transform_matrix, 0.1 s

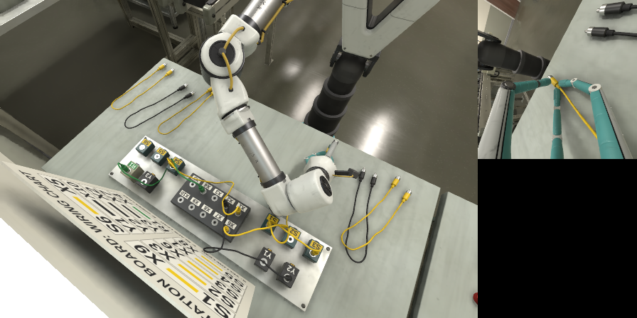R 325 40 14, -78 9 -62, 61 -8 -79, 15, tips 0 -22 199, 9 4 201, -9 4 201. Base. Camera 772 -46 688, -40 -22 -89, -45 89 -2
matrix: 0.121 0.613 -0.781 0.325 0.993 -0.077 0.093 0.040 -0.003 -0.786 -0.618 0.014; gripper: 0.015; thumb: 0.000 -0.022 0.199; index: 0.009 0.004 0.201; middle: -0.009 0.004 0.201
base: 0.000 0.000 0.000

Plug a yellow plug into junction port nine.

matrix: 0.120 0.613 -0.781 0.325 0.993 -0.077 0.092 0.040 -0.004 -0.786 -0.618 0.013; gripper: 0.000; thumb: 0.000 -0.021 0.199; index: 0.002 0.005 0.200; middle: -0.002 0.004 0.199
